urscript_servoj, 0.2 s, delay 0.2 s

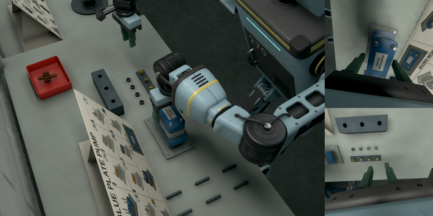R joints 126 55 -92 105 -81 96 39, 483 -294 185, -1 0 -100, 19 -98 0, 33. L joints 114 15 -88 93 90 -91 -10, 477 13 116, 0 0 -100, 100 2 0, 78. Torso joints 431. Base. Camera 775 598 992, -26 -55 -79, -90 44 -1
servoj([2.2029, 0.9665, -1.6115, 1.8344, -1.4142, 1.6730, 0.6848]) # right
rq_move(178) # right
servoj([1.9902, 0.2591, -1.5436, 1.6282, 1.5723, -1.5955, -0.1822]) # left
rq_move(74) # left
set_torso([0.431])
set_base([0.000, 0.000, 0.0000])

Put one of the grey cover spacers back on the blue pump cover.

servoj([2.0919, 0.9544, -1.5965, 1.8284, -1.4974, 1.6100, -0.0602]) # right
rq_move(188) # right
servoj([2.0470, 0.2603, -1.5019, 1.6228, 1.6302, -1.6514, -0.1846]) # left
